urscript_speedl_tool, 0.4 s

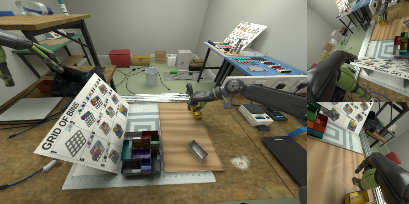R 222 436 390, -11 99 5, -91 -12 41, 3, tips 15 33 124, 16 60 126, 7 43 74, -10 40 66, -21 40 59. L -350 154 278, 0 100 0, -69 0 -72, 96, tips 15 12 123, 21 -106 124, 4 -106 125, -13 -107 122, -28 -104 102. Base. Camera 541, 0 69 72, 100 0 0

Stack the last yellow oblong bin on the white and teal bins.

speedl(in_tool([-0.152, -0.100, 0.039, -0.07, 0.12, -0.79]), a=5) # right
rq_move(246) # right
set_thumb([0.000, 0.000, 0.000]) # right
set_index([0.000, 0.000, 0.000]) # right
set_middle([0.000, 0.000, 0.000]) # right
set_ring([0.000, 0.000, 0.000]) # right
set_little([0.000, 0.000, 0.000]) # right
speedl(in_tool([-0.001, -0.001, 0.000, 0.00, 0.00, 0.00]), a=5) # left
rq_move(0) # left
set_thumb([0.000, 0.000, 0.000]) # left
set_index([0.000, 0.000, 0.000]) # left
set_middle([0.000, 0.000, 0.000]) # left
set_ring([0.000, 0.000, 0.000]) # left
set_little([0.000, 0.000, 0.000]) # left
set_base([0.000, 0.000, 0.000])
